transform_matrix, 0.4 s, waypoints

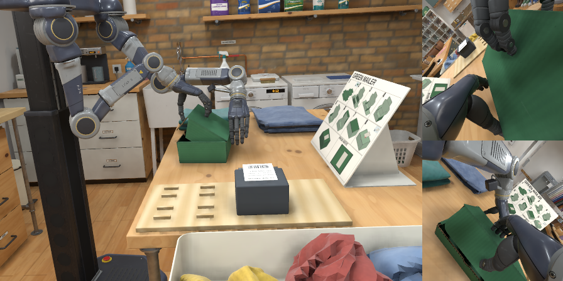R 444 1 1000, 11 0 -99, 94 34 11, 71, tips 16 2 124, 21 89 125, 4 87 125, -12 82 122, -27 85 109. L 581 32 909, 0 0 -100, -5 100 0, 96, tips 15 12 123, 21 -106 124, 4 -106 125, -13 -107 122, -28 -105 102. Base. Camera 711 -1285 1283, -16 95 -28, 99 15 -5
right matrix: -0.335 0.935 0.113 0.444 0.941 0.338 -0.004 0.001 -0.042 0.105 -0.994 1.000; gripper: 0.071; thumb: 0.016 0.002 0.124; index: 0.021 0.089 0.125; middle: 0.004 0.087 0.125; ring: -0.012 0.082 0.122; little: -0.027 0.085 0.109
left matrix: -0.999 -0.052 0.003 0.581 -0.052 0.999 -0.001 0.032 -0.003 -0.001 -1.000 0.909; gripper: 0.096; thumb: 0.015 0.012 0.123; index: 0.021 -0.106 0.124; middle: 0.004 -0.106 0.125; ring: -0.013 -0.107 0.122; little: -0.028 -0.105 0.102
base: 0.000 0.000 0.000

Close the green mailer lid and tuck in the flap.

right matrix: -0.331 0.926 0.183 0.458 0.941 0.337 -0.003 0.001 -0.065 0.171 -0.983 0.981; gripper: 0.058; thumb: 0.015 0.005 0.125; index: 0.021 0.087 0.125; middle: 0.004 0.088 0.125
left matrix: -0.999 -0.052 0.002 0.581 -0.052 0.999 -0.001 0.032 -0.002 -0.001 -1.000 0.909; index: 0.022 -0.106 0.125
